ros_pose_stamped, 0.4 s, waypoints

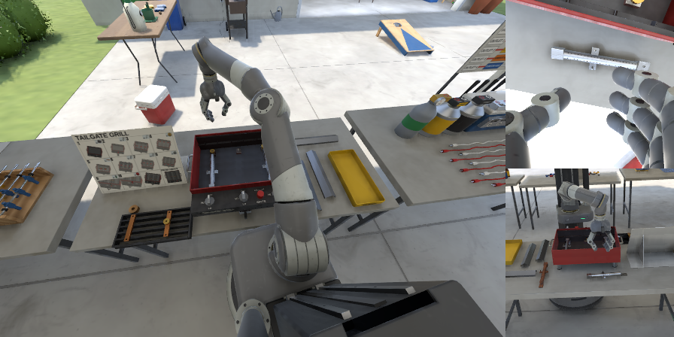R 777 125 217, -1 1 -100, -5 100 1, 44, tips 0 -35 176, 30 33 178, 0 33 178, -30 33 178. Base. Head -15 55. Camera 10 138 775, 55 -15 -82, -26 -97 0
pose: {position: {x: 0.7768, y: 0.1251, z: 0.2167}, orientation: {x: 0.026, y: -1.000, z: -0.005, w: 0.006}}
gripper: {position: 0.0444}
thumb: {thumb_x: 0.0000, thumb_y: -0.0347, thumb_z: 0.1757}
index: {index_x: 0.0303, index_y: 0.0330, index_z: 0.1780}
middle: {middle_x: 0.0000, middle_y: 0.0331, middle_z: 0.1779}
ring: {ring_x: -0.0303, ring_y: 0.0331, ring_z: 0.1778}
base: {forward: 0.0000, left: 0.0000, turn_left: 0.000}
head: {pan: -0.263, tilt: 0.960}

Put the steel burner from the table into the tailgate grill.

pose: {position: {x: 0.7795, y: 0.1488, z: 0.2122}, orientation: {x: -0.214, y: -0.977, z: 0.004, w: 0.002}}
gripper: {position: 0.0440}
thumb: {thumb_x: 0.0000, thumb_y: -0.0351, thumb_z: 0.1758}
index: {index_x: 0.0303, index_y: 0.0329, index_z: 0.1779}
middle: {middle_x: 0.0000, middle_y: 0.0329, middle_z: 0.1778}
ring: {ring_x: -0.0303, ring_y: 0.0324, ring_z: 0.1777}
base: {forward: 0.0000, left: 0.0000, turn_left: -0.001}
head: {pan: -0.265, tilt: 0.959}
